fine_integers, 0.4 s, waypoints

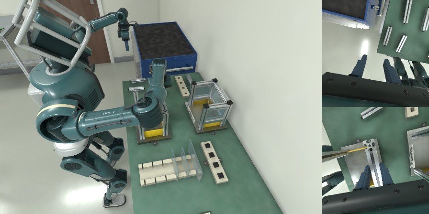R 448 22 201, 5 16 -99, 100 -1 5, 25. L 312 467 261, 1 2 -100, -2 -100 -2, 43. Base. Camera 302 -679 857, 14 67 -73, 98 -21 0
44766,2213,20063,-21715,-21533,-2244,2473,31228,46737,26061,-31254,244,-99,4288,0,0,0

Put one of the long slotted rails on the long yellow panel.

44765,2121,13861,-21718,-21541,-2214,2,31234,46728,26076,-31254,244,-95,4288,-9,-22,-1
